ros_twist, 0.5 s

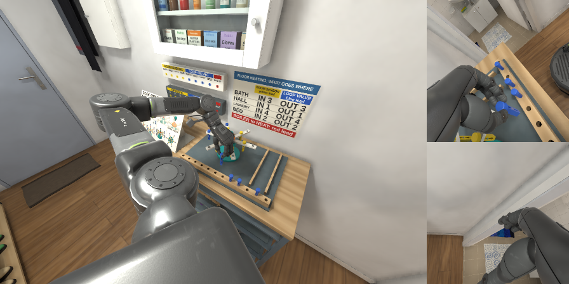R 540 -176 609, -1 0 -100, 100 0 -1, 96, tips 15 -12 123, 21 106 124, 4 106 125, -13 107 122, -28 104 102. L 252 467 183, 0 0 -100, -42 91 0, 10, tips 15 -34 124, 24 -58 126, 6 -60 125, -10 -40 62, -21 -40 56. Base. Head 65 40. Camera 27 78 634, 32 69 -65, 90 -43 0

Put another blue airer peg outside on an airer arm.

right_twist: {linear: {x: -0.002, y: 0.001, z: 0.001}, angular: {x: 0.00, y: 0.00, z: 0.00}}
right_gripper: {position: 0.096}
right_thumb: {thumb_x: 0.000, thumb_y: 0.000, thumb_z: 0.000}
right_index: {index_x: 0.000, index_y: 0.000, index_z: 0.000}
right_middle: {middle_x: 0.000, middle_y: 0.000, middle_z: 0.000}
right_ring: {ring_x: 0.000, ring_y: 0.000, ring_z: 0.000}
right_little: {little_x: 0.000, little_y: 0.000, little_z: 0.000}
left_twist: {linear: {x: -0.014, y: 0.170, z: 0.038}, angular: {x: 0.00, y: 0.00, z: 1.39}}
left_gripper: {position: 0.000}
left_thumb: {thumb_x: -0.001, thumb_y: -0.002, thumb_z: -0.002}
left_index: {index_x: 0.000, index_y: 0.000, index_z: 0.000}
left_middle: {middle_x: 0.000, middle_y: 0.000, middle_z: 0.000}
left_ring: {ring_x: 0.000, ring_y: -0.002, ring_z: -0.008}
left_little: {little_x: -0.002, little_y: -0.002, little_z: -0.006}
cmd_vel: {linear: {x: 0.000, y: 0.000}, angular: {z: 0.000}}
head: {pan: 0.00, tilt: 0.00}
